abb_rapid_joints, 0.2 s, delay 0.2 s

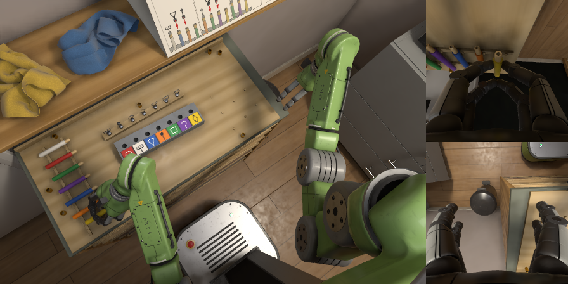R joints 42 -18 88 44 118 150 -14, 389 -471 75, 0 0 -100, 0 100 0, 126, tips 18 -74 147, 18 74 147, -18 74 147, -18 -74 147. L joints -16 -42 87 63 19 -148 62, 408 261 70, 3 62 -78, -100 0 -3, 9, tips 18 13 146, 18 -12 146, -18 -6 145, -18 6 145. Torso joints 658. Base. Camera 251 58 894, 18 -21 -96, -56 -83 8
T_ROB_R: MoveAbsJ [41.5,-18.4,87.6,44.3,118.0,150.2,-13.5], vmax, fine, tool0;
T_ROB_R: g_MoveTo 126.1;
T_ROB_R: Set_thumb [18.4,-73.8,146.7];
T_ROB_R: Set_index [18.4,73.7,146.7];
T_ROB_R: Set_middle [-18.4,73.7,146.7];
T_ROB_R: Set_ring [-18.4,-73.7,146.7];
T_ROB_L: MoveAbsJ [-16.0,-41.8,86.9,63.3,19.3,-148.0,61.7], vmax, fine, tool0;
T_ROB_L: g_MoveTo 8.8;
T_ROB_L: Set_thumb [18.4,13.2,146.1];
T_ROB_L: Set_index [18.4,-11.6,146.3];
T_ROB_L: Set_middle [-18.4,-5.7,145.4];
T_ROB_L: Set_ring [-18.4,5.7,145.4];
Set_torso [657.5];
Set_base [0.0,0.0,0.0];

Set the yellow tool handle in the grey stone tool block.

T_ROB_R: MoveAbsJ [41.5,-18.3,86.8,45.0,118.2,150.0,-13.3], vmax, fine, tool0;
T_ROB_L: MoveAbsJ [-20.1,-31.8,88.9,57.7,45.7,-156.5,81.1], vmax, fine, tool0;
T_ROB_L: g_MoveTo 0.0;
T_ROB_L: Set_thumb [18.4,4.3,142.4];
T_ROB_L: Set_index [18.4,1.6,140.6];
T_ROB_L: Set_middle [-18.4,4.8,140.6];
T_ROB_L: Set_ring [-18.4,-4.8,140.6];
Set_torso [660.4];
Set_base [-0.2,-0.2,0.0];
